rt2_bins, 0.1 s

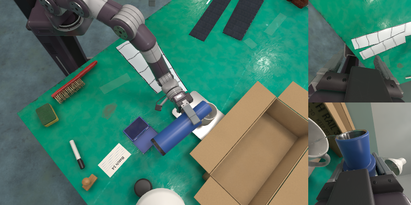R 577 -608 168, 50 -87 -2, -14 -10 98, 77. L 412 -48 271, 0 0 -100, 0 -100 0, 94. Camera 421 -848 908, 0 40 -92, 100 0 0

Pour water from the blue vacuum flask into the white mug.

0 129 128 128 128 128 128 73 128 128 128 128 128 128 0
